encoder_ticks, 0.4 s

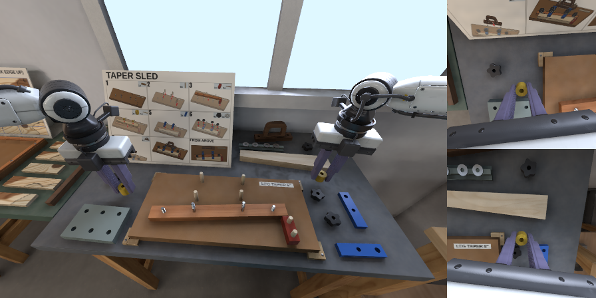R joints 115 48 -122 97 -75 75 -127, 483 -276 42, 0 0 -100, -18 -98 0, 27. L joints 116 59 -120 112 99 -79 52, 420 289 42, 0 0 -100, 5 -100 0, 26. Torso joints 324. Base. Camera 153 3 440, 74 3 -67, 3 -100 0
3352,2595,659,3153,1195,2903,599,27,3367,2721,688,3328,3178,1151,2642,26,324,0,0,2048

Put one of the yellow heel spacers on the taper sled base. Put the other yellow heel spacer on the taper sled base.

3366,2553,676,3196,1208,2904,673,0,3367,2721,688,3328,3178,1151,2642,0,325,0,0,2048
